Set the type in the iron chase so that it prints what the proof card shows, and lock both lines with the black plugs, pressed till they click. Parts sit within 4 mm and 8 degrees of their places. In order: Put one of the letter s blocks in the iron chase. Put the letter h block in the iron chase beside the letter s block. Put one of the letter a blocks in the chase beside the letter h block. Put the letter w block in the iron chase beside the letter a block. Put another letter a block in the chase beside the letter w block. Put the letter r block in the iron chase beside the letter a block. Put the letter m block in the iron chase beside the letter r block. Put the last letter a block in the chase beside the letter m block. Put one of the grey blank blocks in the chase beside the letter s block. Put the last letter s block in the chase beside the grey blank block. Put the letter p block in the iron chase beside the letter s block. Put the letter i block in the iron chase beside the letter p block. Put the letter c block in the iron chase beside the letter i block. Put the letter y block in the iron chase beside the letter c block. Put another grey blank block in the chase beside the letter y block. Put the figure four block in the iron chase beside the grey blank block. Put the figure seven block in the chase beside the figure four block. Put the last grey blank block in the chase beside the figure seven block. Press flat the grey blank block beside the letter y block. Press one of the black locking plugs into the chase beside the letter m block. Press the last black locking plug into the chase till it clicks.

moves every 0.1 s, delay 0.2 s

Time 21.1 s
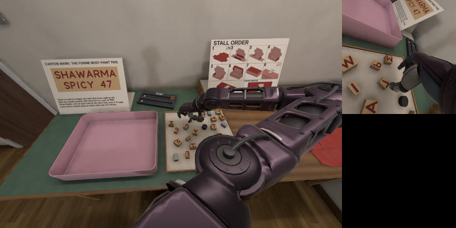C549 R522612340501600501414500552026t513513604i513567605m505536562r491534556l482533550e596544298 E451549

R511501455499471500500e508499474
R508502463499476500500
R506502471499481500500
R503502481499487500500
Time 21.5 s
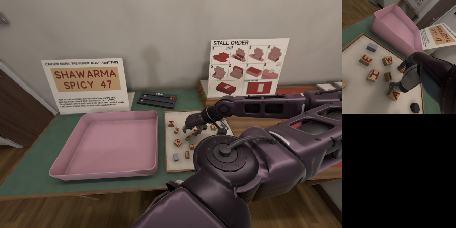C549 R528612320501600501401500511026t513513604i513567605m505536562r491534556l482533550e600539286 E451549

R501502489499492500500
R500501495
hold
hold
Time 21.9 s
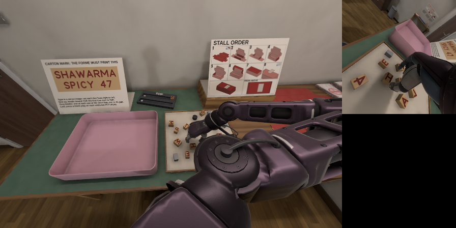C549 R530613311500600501400500491026t513513604i513567605m505536562r491534556l482533550e601540282 E451549

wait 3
R498500500
R497500501
hold
hold
